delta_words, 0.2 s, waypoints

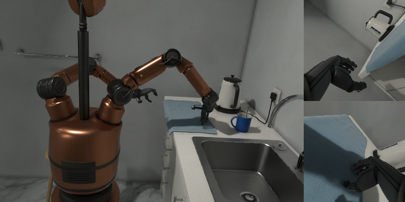R 354 666 1459, 0 100 0, 16 0 99, 34, tips 13 16 104, 18 62 105, 4 63 105, -10 63 102. L 57 645 1762, 57 72 40, -59 70 -40, 46, tips 12 -10 105, 18 -69 106, 3 -69 105, -10 -69 102. Camera 1590, 3 35 93, 100 -7 0

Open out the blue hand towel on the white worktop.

R right 1 down 2 near 1 tipaway 0 close 1t498501501i500501500m500501500r500500500 L right 0 close 1t500500500i500500500m500500500r500500500
